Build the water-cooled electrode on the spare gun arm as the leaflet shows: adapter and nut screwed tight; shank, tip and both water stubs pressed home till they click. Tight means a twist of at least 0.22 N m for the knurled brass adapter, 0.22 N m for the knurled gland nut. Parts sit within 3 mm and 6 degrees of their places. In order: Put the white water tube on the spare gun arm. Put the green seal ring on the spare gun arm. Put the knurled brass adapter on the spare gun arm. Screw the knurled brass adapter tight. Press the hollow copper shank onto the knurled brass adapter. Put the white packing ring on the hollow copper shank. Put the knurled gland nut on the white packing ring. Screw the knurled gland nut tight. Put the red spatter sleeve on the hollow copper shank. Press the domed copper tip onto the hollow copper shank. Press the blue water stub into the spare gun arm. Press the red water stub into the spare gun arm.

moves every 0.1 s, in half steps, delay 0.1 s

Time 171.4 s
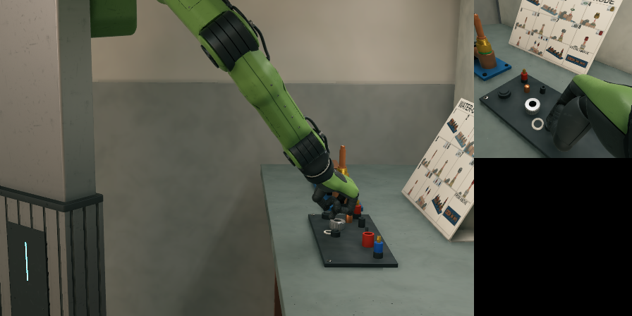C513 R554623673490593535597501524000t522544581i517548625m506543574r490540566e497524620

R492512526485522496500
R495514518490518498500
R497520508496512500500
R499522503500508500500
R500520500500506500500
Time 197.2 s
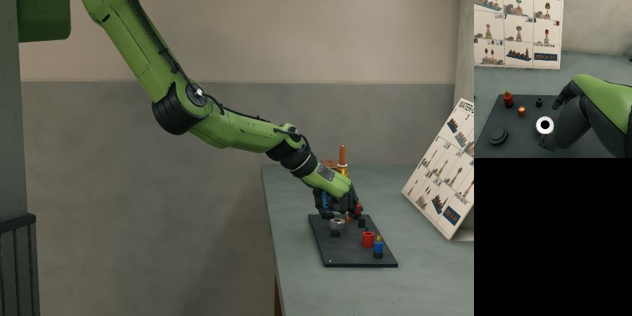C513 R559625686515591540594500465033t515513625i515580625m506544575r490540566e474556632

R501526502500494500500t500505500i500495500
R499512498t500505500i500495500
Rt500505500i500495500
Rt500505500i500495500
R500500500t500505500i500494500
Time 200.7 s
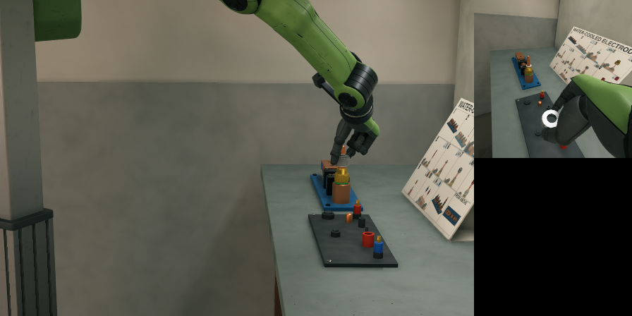C513 R556587657468590529568500573017t515525624i514569625m507545562r490543555e505497613

B562502538
R497498503 B563502538
B561502536
R497498499t501526491i505473490 B557502535
B549502530
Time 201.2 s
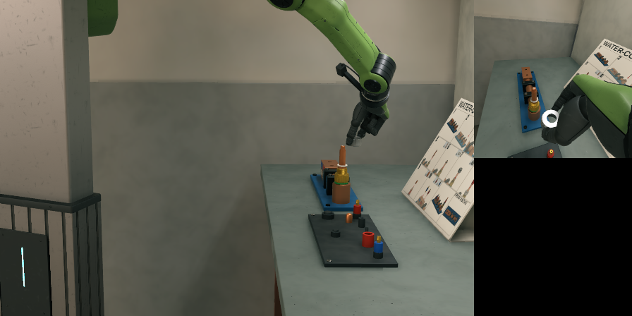C513 R571587711464590524557501582017t515525624i514569625m507545562r490543555e526497658

R498498496 B539501523
B526501515
R497496488 B513500507
hold
hold
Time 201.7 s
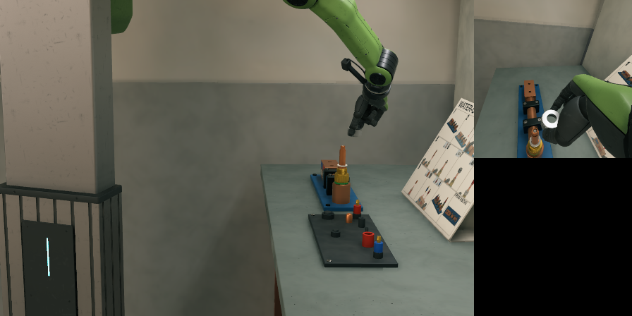C513 R577587742462590520550501586017t514525624i516569625m507545562r490543555e536497685

hold
hold
Rt504527492
hold
hold
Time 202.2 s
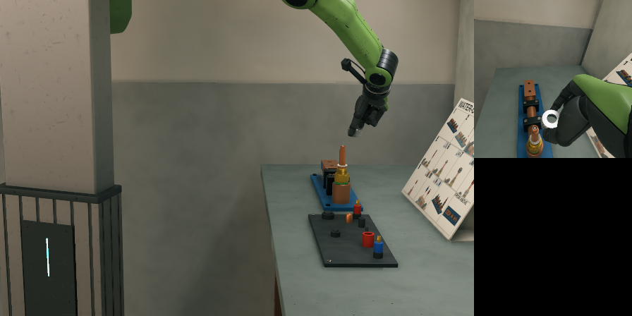C513 R576587740462590521551501586017t514525624i516568625m507545562r490543555e535497684

hold
hold
R499514498500508500500
R498526496500516500500
R498520495500512500500
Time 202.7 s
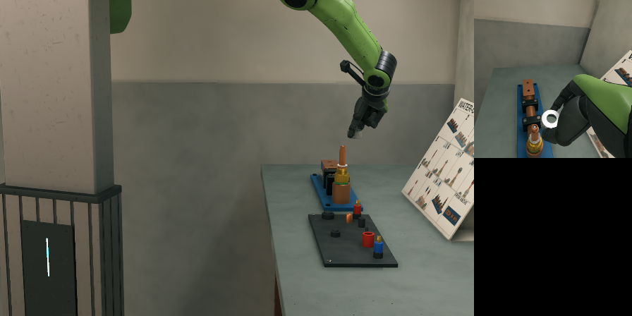C513 R576589740463590523554501584018t515524624i516568625m507545562r490543555e535497684

hold
R500500500500502500500
hold
Rt505527491i503474491
R496500502500498500500
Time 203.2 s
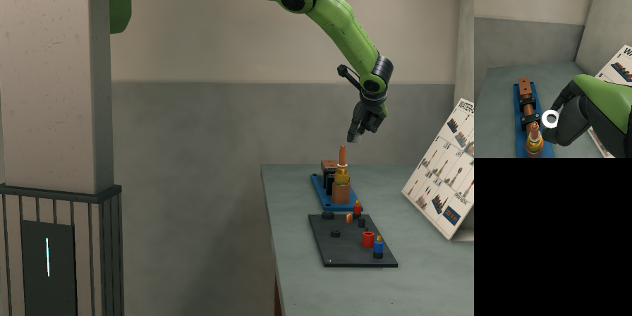C513 R576590740464590524558501582018t515524624i516568625m507545562r490543555e534499682

R484502507500494500500
R470506516498492501500
R469506518498492501500
R476506515t501527492
R485514507500506500500
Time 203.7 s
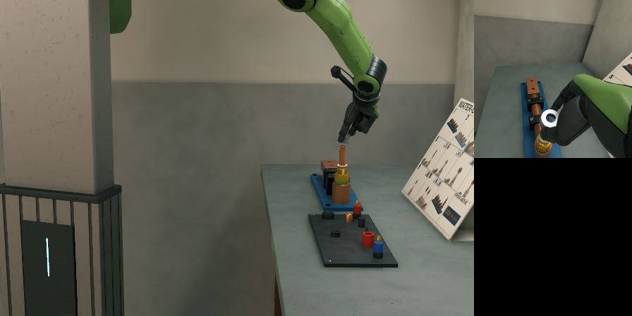C513 R571592742463590522553502584017t518524624i516568625m507545562r490543555e535498683

R494522501500516500500
R499524498500520500500
R499522498500520500500
R497520499500520500500
R498516501499516498500
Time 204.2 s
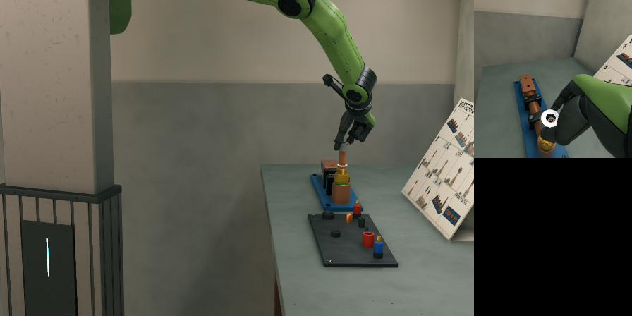C513 R570598743466590527565502576017t517524625i516568625m507545562r490543555e533502680

R500508500499510498500
hold
hold
R499500498501496497500
R499502498500496496500
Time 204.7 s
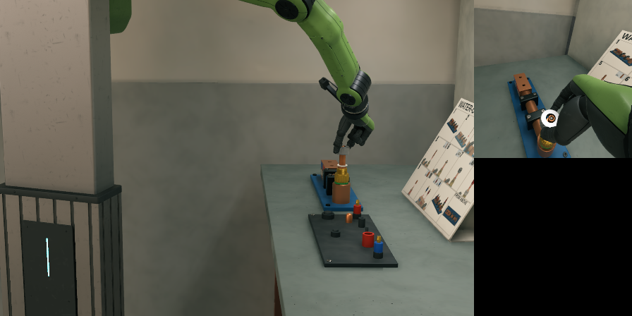C513 R570599743468591528569502572017t517524625i516568625m507545562r490543555e532503678

R499504498501500497500
R499504498502504499500
R499506498500506500500
R500508500500508500500
Rt500527491
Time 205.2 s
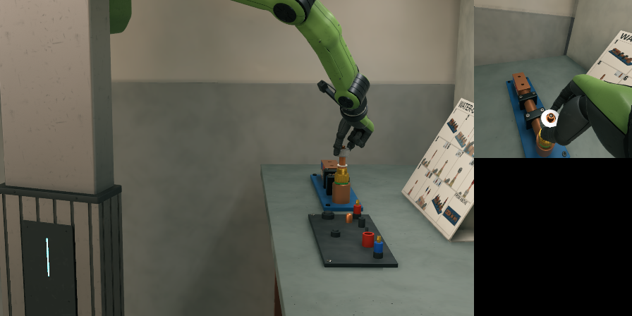C513 R570601742470591529571500571017t517524625i516568625m507545562r490543555e531505677

hold
hold
R500508500499508498500
R497516499499516498500
R497520499500522500500
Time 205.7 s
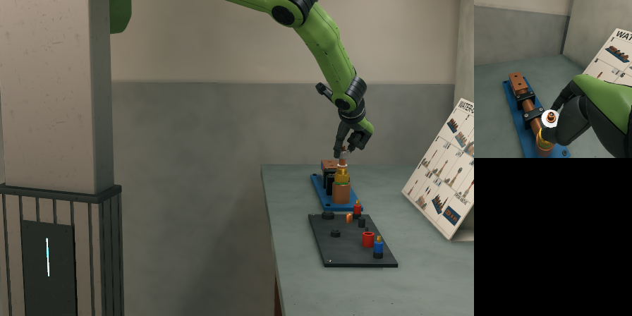C513 R570602743473591531575500566017t516524625i516568625m507545562r490543555e530506676

R497520499500524500500
R497518499500524500500
R497514499500520500500
R497514499500520500500
R498514501500520500500
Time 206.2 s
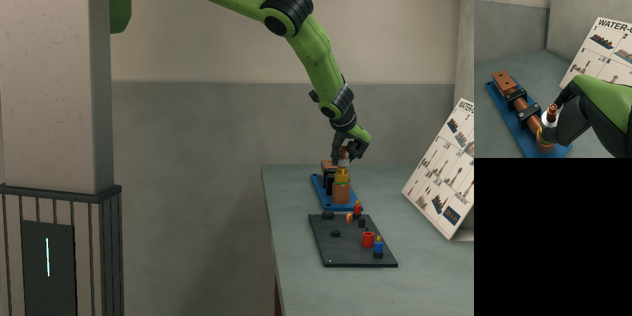C513 R570607742479591536587500550017t516525625i516568625m507545562r490543555e527511673

R500508500500514500500
R500502500
hold
hold
R498502501495526498500t503524493i502476492
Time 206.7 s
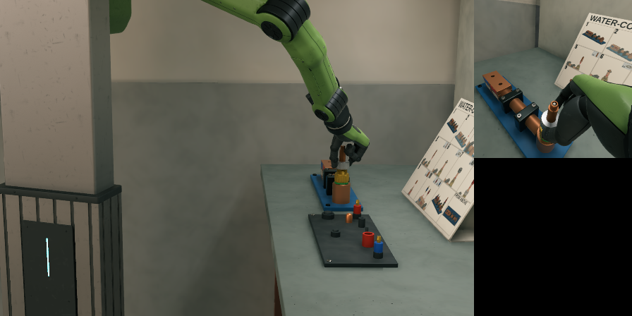C513 R569609743482591537590500543017t515525624i516569626m507545562r490543555e525514672

R496500500492556497500t503521494i502479493
R493500499501584497500t503520494i502481494
R492502497512602497500t501519495i502482495
R490500498513606494500t501519495i502483495
R491500500507606497500t501518496i502484496
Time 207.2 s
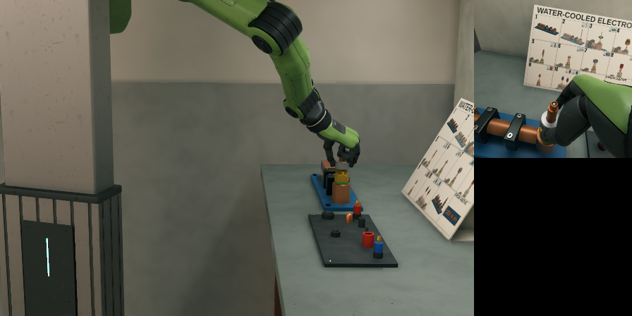C513 R569609742511590542597499478018t516523625i515568625m507545562r490543555e521521671

R493500503500608500500
R494500505496610506500i502485496
R496498506497612508500t500517496
R499500507498612505500
R498500505498608501500
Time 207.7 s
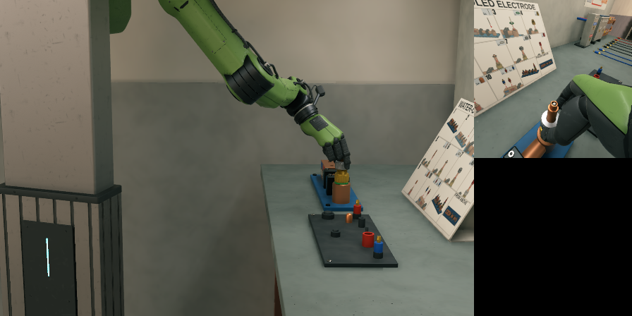C513 R569609743540591514532500405018t516524625i515569625m507545562r490543555e508550693

R498500505498602495500t501515496
R498500505498576495500t500507499i501492499
R499500503498538496500t499500500i500500501
R499500498499502498500t499498500i500501500
R499500494503478501500t500496500i500502499
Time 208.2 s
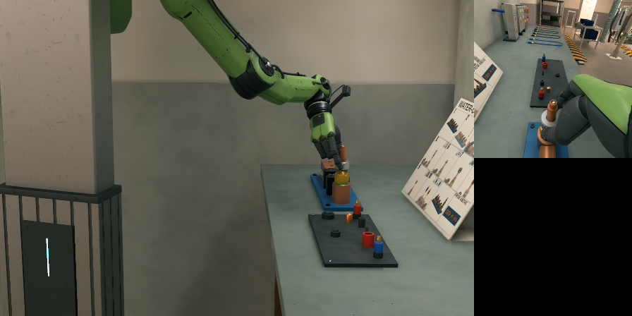C513 R568609744542590485468499405019t516524625i515571626m507545562r490543555e510551722

R502498490502450504500t500495500i500502499
R506498489502418504500t500495500i500505500m500499503r500499503
R506500489501398502500i500503500m500499506r500499505
R504500489501388497500t499499500r500499506
R503500492501388493500m500500506r500499506
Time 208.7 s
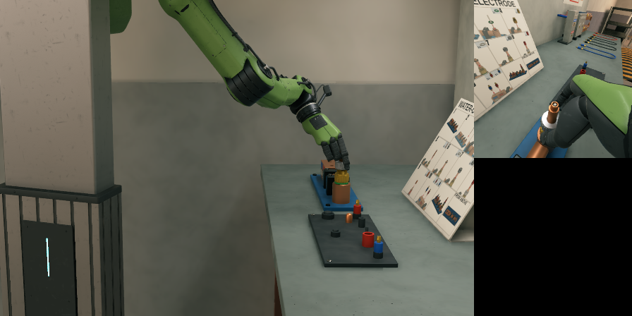C513 R569609743540591514534500406027t515518625i515575626m507544567r490542559e508552700

R502502495504392494500m500500505r500499505
R505502498503396497500t500502500i500499500m500499506r500499505
R508500499498396501500t501506499i501495499m500499503r500499502
R509500500492394506500t500505500i500496500m500500502r500500501
R508502503489402505500t500505500i500495500
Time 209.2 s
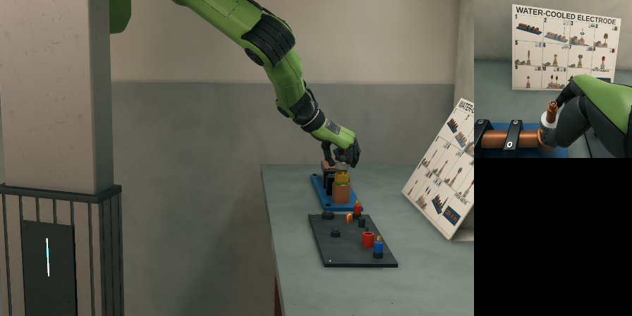C513 R569609743511590542597499478022t515521624i515573625m507543574r490540566e518527671

R508498503490418502500t500503500
R506496499496454500500
R502498499500494500500t500507498i501493498m500500498r500500498
R497500499504542500500t501513497i502488497m500500497r500500497
R495500498511582500500t501514497i502488497m500500497
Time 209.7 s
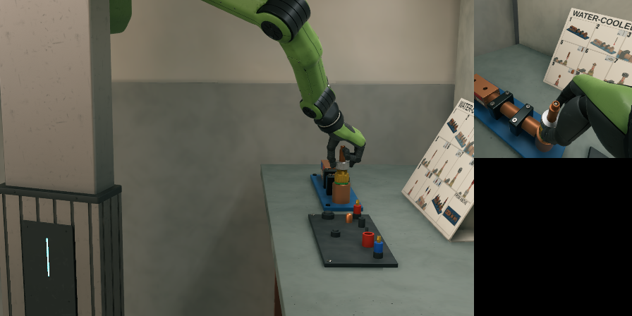C513 R569609743492592538598501520018t515524624i515570625m507544573r490541565e525514672

R492498497513602494500t501514497i501487498m500500497r500500497
R493498499508604494500m500500497r500500497
R495500502504604498500i501488497m500500497
R495498504499606503500t502515497m500500497r500500497
R498498505496608506500t502513497i501489497m500500497
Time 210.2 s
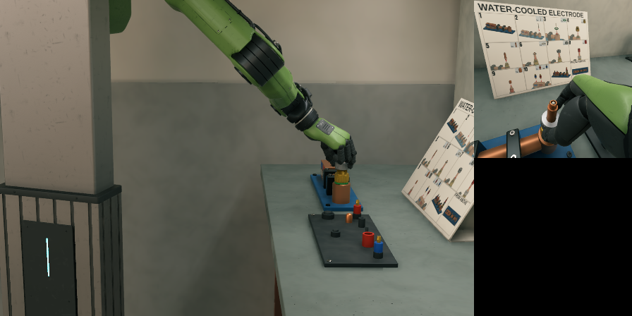C513 R569609743531589534574500433017t515524624i515569625m507544568r490541560e512538676

R498498505497612508500
R498498505497612503500t502514496i501488497m500500497r500501498
R498498505497608499500
R498498505498592495500t501509498i501491498
R499498503498554495500t500502500i500498500m500500501r500499501
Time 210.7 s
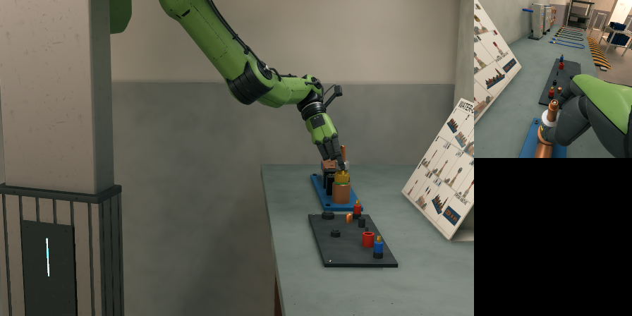C513 R569609743542591497492501400017t515525624i515570625m507544565r490541557e509553712

R499498498498522496500t500498500i500501500m500500502
Rt499497500i500501500
Rt500496500i500503500
Rt500496500i500503500
Rt500496500i500502500m500500501r500500501
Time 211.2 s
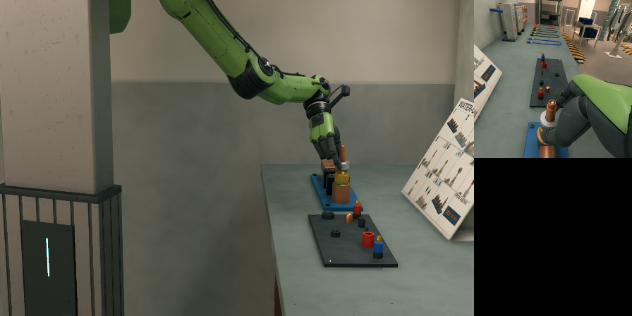C513 R568609744543589485467500406022t515522624i515574625m507544566r490540558e510551722

Rm500500504r500500504
Rm500500506r500500505
Rm500500506r500500505
R501500497r500500504
hold
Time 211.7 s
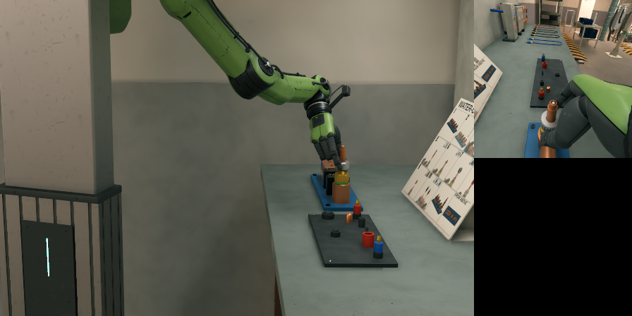C513 R569609743543589485467500405026t515519624i515575625m507544572r490540564e510551722

Rm499500501
Rr500500501
hold
R499498498501490502500m500500501
R499498498502474504500
R501500493502444505500
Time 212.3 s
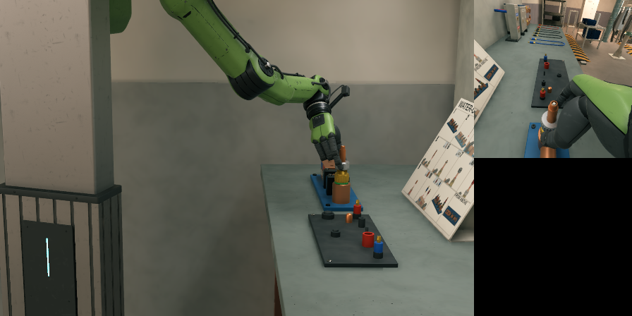C513 R569609743543590488473500404026t515518624i515575625m506544574r490540566e510552721

R502500490501412506500
R500500489501392502500
R500500491500386496500
R503502492501388493500
R505502496504394494500
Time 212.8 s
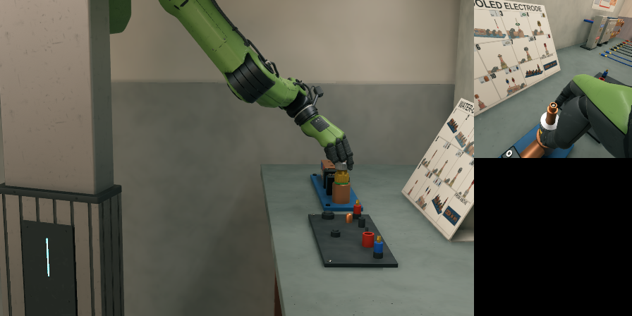C513 R569609742536590524557499418026t515518624i515575625m506544574r490540566e509549690

R505502498504396498500t500502500i500498500
R506500499497396503500t501506499i501493499m500500499r500500499
R508500503492398506500t500504500i500496500m501500500r499500500
R511500504489406505500t500504500i500495500m500500501r499500500
R510498502492422501500i500501501m500500501r500500501
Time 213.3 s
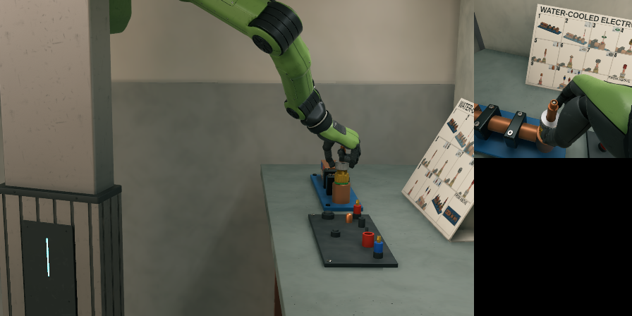C513 R569609742500591541600500500020t515522624i515571625m507543574r490540566e521521671

R504496500496460500500t499499500i500499500
R502498499500502500500t500505499i501494498m500500498r501500499
R497500499506550499500t500510498i501488497m500500497r500500497
R493500499511584500500t501515497i501485496m500500497
R490500498513598494500i501487497m500500497r500500497
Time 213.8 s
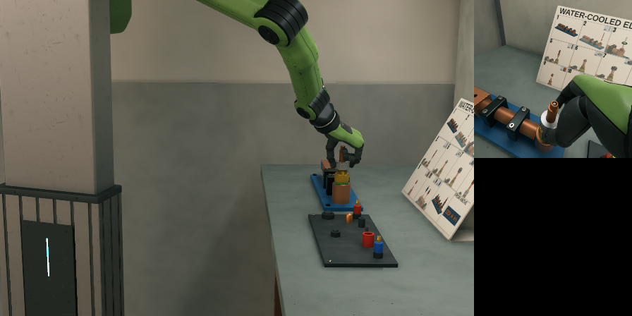C513 R570609742499591541600500502018t514523624i516569625m506543572r490540564e524516671

R491500500509604496500t502514497m500500497r500500497
R493500503504604498500m500500497
R496498506497604503500m500500497r500500497
R499498507494606507500
R499498507497608508500m500500497r500501497
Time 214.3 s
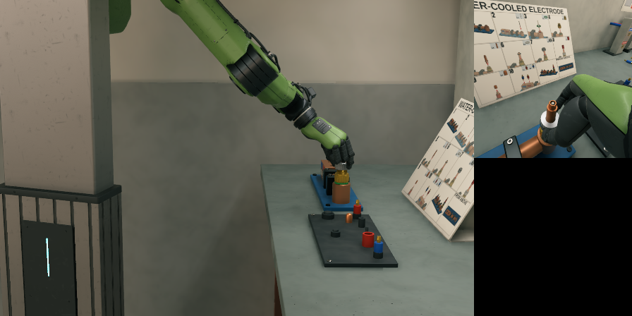C513 R569609742536590526559500419017t514523624i515568625m507544568r490540560e510544682

R499498507499608503500
R501498506499602498500t502511498i501490498m500500498
R500498504497568497500t501504499i501496499m500500501r500499500
R500498500497528499500t500499500i500500499r500499501
R500498496500494500500t500497500i500501500
